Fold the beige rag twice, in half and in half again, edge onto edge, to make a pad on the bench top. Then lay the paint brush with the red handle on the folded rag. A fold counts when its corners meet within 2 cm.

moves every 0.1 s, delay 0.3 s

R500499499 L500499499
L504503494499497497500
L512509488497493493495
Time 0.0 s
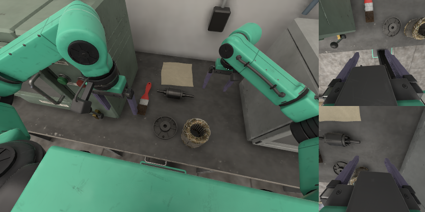C561 R563617336500600500598500480080e592568268 L470593296500600500598500479080e404557285

L521516482494488488500
L529521477491483483495
L535522476489479479500
L539520477488476477496
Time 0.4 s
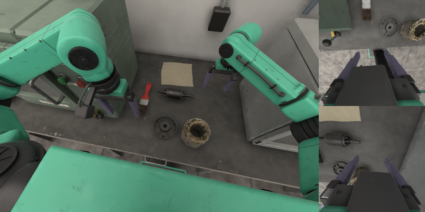C561 R563617336500600500598500480080e592568268 L474596293507600497599492487075e403557283

L540515482486475477500
L539509487485475477496
L537503493485475477500
L535499499485474478495
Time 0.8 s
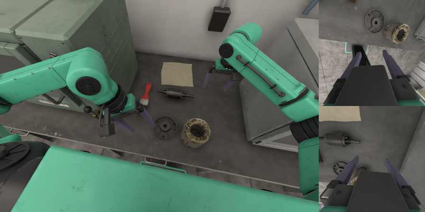C561 R563617336500600500598500480080e592568268 L489605284538592488591465522066e397558275

L533496506484474479500
L530494512484474479495
L526493519484473480500
L522492525484473481495
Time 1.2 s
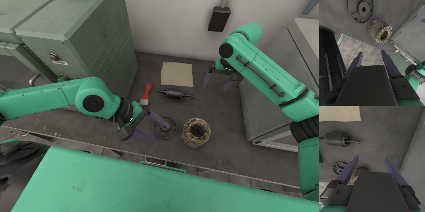C561 R563617336500600500598500480080e592568268 L505606282569571489561450561057e394557269

L518493531484473481500
L515495537484472481495
L511498543485471481500
L506501547486471482494
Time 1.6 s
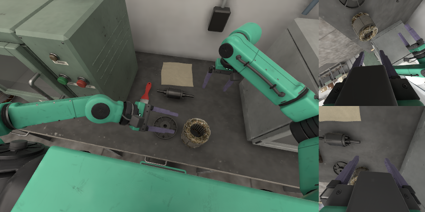C561 R563617336500600500598500480080e592568268 L515603291588548505518458589047e395561268

L502506551486470483500e514538494
L499509554486470483494e519542492
L495512556487470483500e523541494
L493512557487469483494e527538498
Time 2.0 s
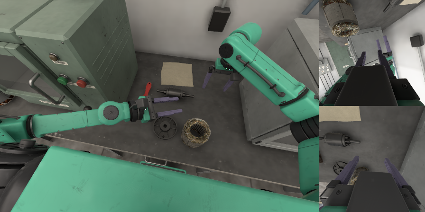C561 R563617336500600500598500480080e592568268 L520603310590528533471482594036e398571268

L492511557487469484500e531535502
R500499499500500500489 L491510556487469485500
R499499503501496501500 L491508554487469485500
R496498509503490502486 L491505552486468484500
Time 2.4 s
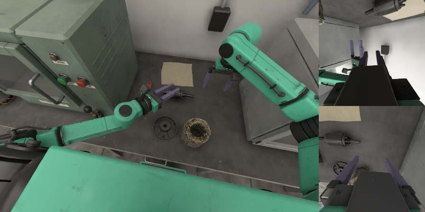C561 R563617336500600500598500480080e592568268 L518608334574518565433512573024e407588265

R494497513505486503500 L491503549485469484500
R493497515505485504489 L492501544485470485503
R493496515505484504500 L493499537484471485500
R493496516506483504490 L493499529482472484500
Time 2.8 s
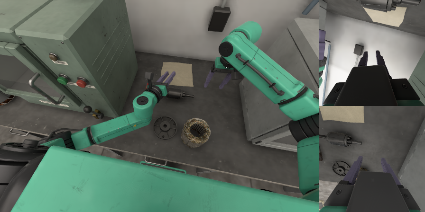C561 R562617339498600503599502489057e591568268 L515611357544520588415542533024e423601268

R493496516506484504500 L494499520480473483496
R492496515506484504493 L495499512479474483500
R492496515506484503500 L496499506478476483500
R492496516507484503495 L497498502477478483500
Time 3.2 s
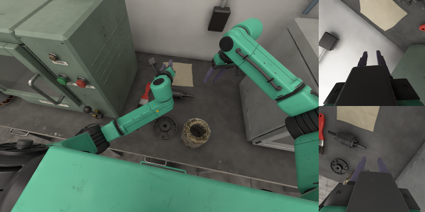C561 R559616346491599509599508514036e589567270 L512612373512537592424563485027e445605273

R492496516507484503500 L499498499475479482500
R492496515507484502500 L500499498474481482500
R492496515507484502500 L501499497474483481500
R492496515508485502500 L501498497475483480500e516467525
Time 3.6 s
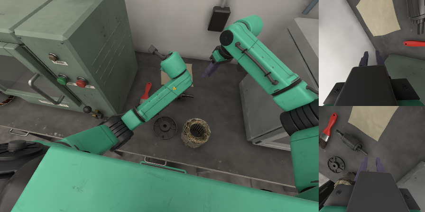C561 R556615353483597514592511538024e586567273 L510612376496565576454566441022e465601279

R492496516508485502500 L500498497475484480500
R491496515508485502503 L497498498475486479500
R491496515509485502500 L496499498477488479500
R492496515509484502500 L495498498479489481500
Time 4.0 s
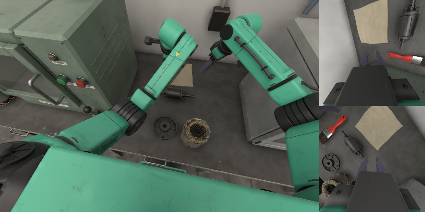C561 R553613360476595520580508560024e583566275 L511612375502590544490544411022e476588288

R494496514508486501495 L495498498484491484500
R494497511507488501500 L496498498490494489500
R495497506505492501500 L496498498494497494500
R498498501 L498498498
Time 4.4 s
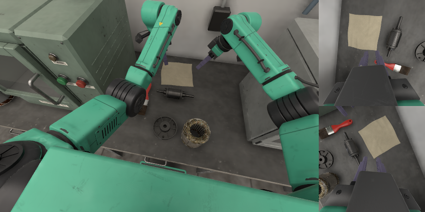C561 R550612367468592524563502578027e579564278 L510612375524596514515511402022e477575296

hold
L500499498501500500500
hold
hold
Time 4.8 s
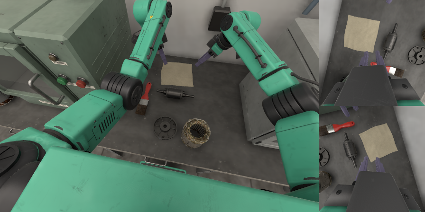C561 R549612370464590526555498583022e576563280 L509612374532595507519501402022e476571299

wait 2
R499498497 L498499497
hold
L499499497
hold
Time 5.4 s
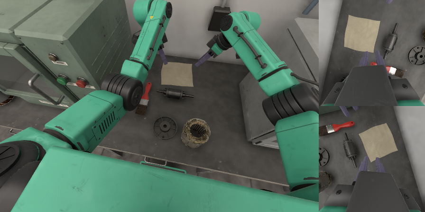C561 R549612370464590526556498583022e576563280 L509612375532595508519502402022e476572299

hold
hold
R499500498 L499501498
R499505498e498503502 L499505498e499503502
R500512498e498510502 L499511498e499510502
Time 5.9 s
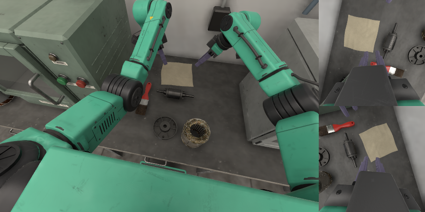C561 R549611370465590526556498583022e576563280 L509612374532595508519502402022e475573298

R500517498e498517502 L499517499e499515502
R499522498e497520501 L499523499e499518501
R499523498e496520502 L500523499e500518501
R499521498e496519502 L499521498e500518501
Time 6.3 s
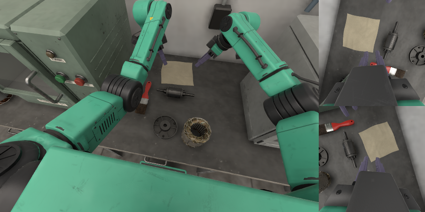C561 R549612370465590526556498583022e576562280 L509612374532595508519502402022e475572299

R499518498e497518502 L499518498e500517501
R499517498e497518502 L499518498e500517502
R500519498e497519502 L500519498e500517502
R500519498e497519502 L500518498e500517502
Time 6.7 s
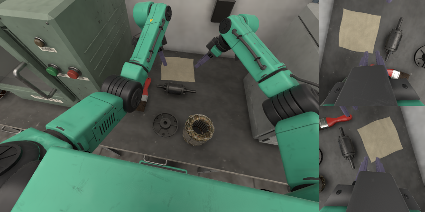C561 R549614370464590526556498583022e576563279 L509614374532595508519502402022e475572298

R500517499e497518502 L499517498e500516502
R499517498e497518502 L499517499e500516502
R499518498e497519502 L499519498e499517502
R500518498e497518502 L499518498e499517502
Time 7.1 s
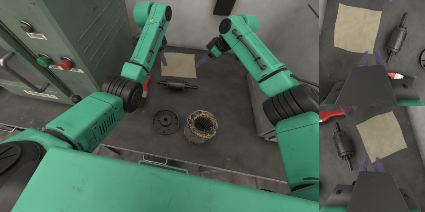C561 R549614370464590526556498583022e576563279 L509614374532595508519502402022e475572298

R499517498e497517502 L500517498e500516502
R499517498e497518502 L500517499e500516502
R500519498e497519502 L500518498e500517502
R500519499e497518502 L499518498e500517501
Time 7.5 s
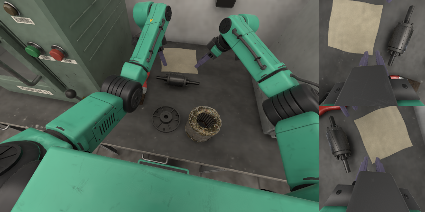C561 R549613370465590526556498583022e576563280 L509614374532595508519502402022e475572298

R499516499e497517502 L499517499e500516501
R499511498e498516502 L499512499e500514502
R500506498e498510502 L499506498e501509502
L500501498e500501502
